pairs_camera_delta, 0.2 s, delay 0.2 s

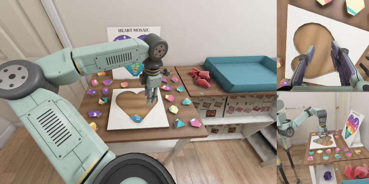R 52 22 536, -1 70 71, 34 67 -66, 44. Base. Head -5 46. Camera 1317, 0 -70 -72

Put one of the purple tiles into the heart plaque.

position x=+41 y=-50 z=+49 rotation rx=+0.5 ry=-32.0 rz=-32.9 | base forward=+0 left=+0 turn_left=+0.0 | head pan=-0.1 tilt=+0.0
